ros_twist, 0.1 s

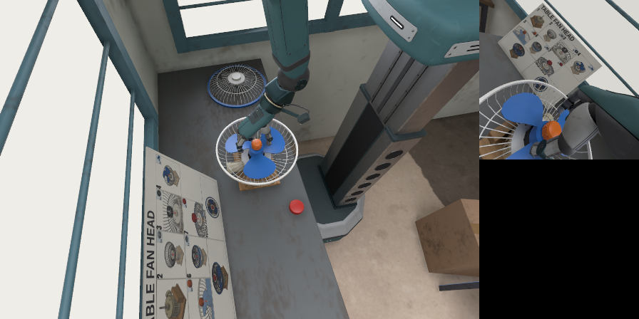R 433 107 163, 0 1 -100, 97 23 0, 50, tips 27 -3 123, 15 82 125, 7 43 74. Camera 521 509 779, -6 -50 -86, -98 18 -3

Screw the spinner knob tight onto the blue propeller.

twist: {linear: {x: -0.025, y: -0.002, z: 0.000}, angular: {x: -0.47, y: -0.27, z: 0.76}}
gripper: {position: 0.043}
thumb: {thumb_x: -0.025, thumb_y: 0.095, thumb_z: 0.007}
index: {index_x: 0.000, index_y: 0.000, index_z: 0.000}
middle: {middle_x: 0.000, middle_y: 0.000, middle_z: 0.000}
